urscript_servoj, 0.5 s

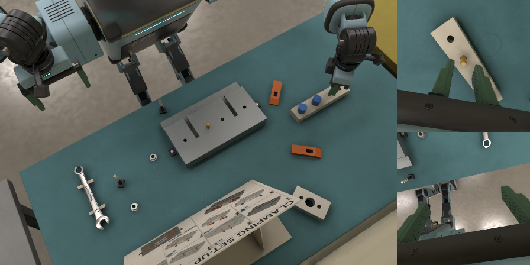R joints 32 127 37 111 138 -103 40, 343 -335 296, 0 0 -100, 0 -100 0, 110. L joints 139 48 -105 77 -78 91 -108, 597 363 69, 0 -1 -100, 70 -71 0, 30. Torso joints 330. Base. Camera 928 -245 1002, -40 17 -90, 51 86 -6
servoj([0.5515, 2.2082, 0.6386, 1.9447, 2.4095, -1.7923, 0.6936]) # right
rq_move(0) # right
servoj([2.4345, 0.8404, -1.8295, 1.3467, -1.3631, 1.5855, -1.8808]) # left
rq_move(186) # left
set_torso([0.330])
set_base([0.000, 0.000, 0.0000])

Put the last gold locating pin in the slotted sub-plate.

servoj([0.5508, 2.2092, 0.6387, 1.9445, 2.4096, -1.7917, 0.6936]) # right
servoj([2.4152, 0.8457, -1.8326, 1.3553, -1.3770, 1.5627, -1.8771]) # left
